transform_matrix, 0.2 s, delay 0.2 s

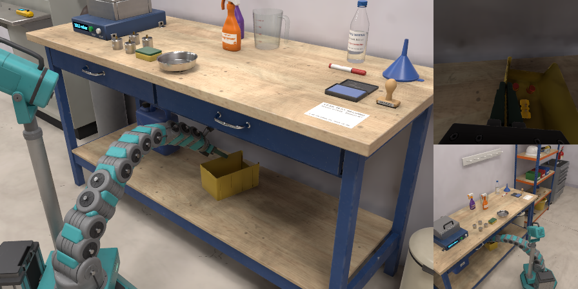R 592 675 127, 66 37 -65, 51 -86 3, 3. Camera 527 -1165 1194, 1 88 -48, 100 -3 -3
matrix: 0.541 0.515 0.665 0.592 0.356 -0.857 0.373 0.675 0.762 0.035 -0.647 0.127; gripper: 0.003

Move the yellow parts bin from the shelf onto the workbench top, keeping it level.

matrix: 0.541 0.516 0.664 0.592 0.357 -0.856 0.375 0.676 0.762 0.035 -0.647 0.127; gripper: 0.037
